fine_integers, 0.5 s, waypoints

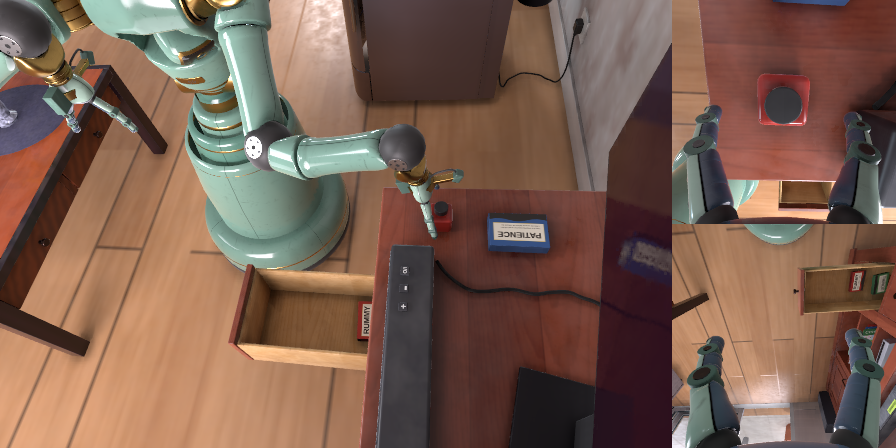R 358 8 879, 0 0 -100, 0 100 0, 83, tips 0 -50 96, 0 49 97. L 351 510 659, 0 30 -95, 100 -2 0, 83, tips 0 50 96, 0 -49 97. Camera 775 493 1337, -49 -19 -85, -13 98 -15
35769,777,87861,13,-31402,40,8320,0,-4950,9645,0,4898,9687,35087,50991,65926,-20725,-20357,-3191,8320,0,4960,9639,0,-4931,9673

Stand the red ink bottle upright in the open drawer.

35766,790,87863,3,-31415,29,8320,0,-4950,9645,0,4898,9687,35075,51740,63591,-20617,-20438,-3265,8320,0,4964,9637,0,-4933,9671
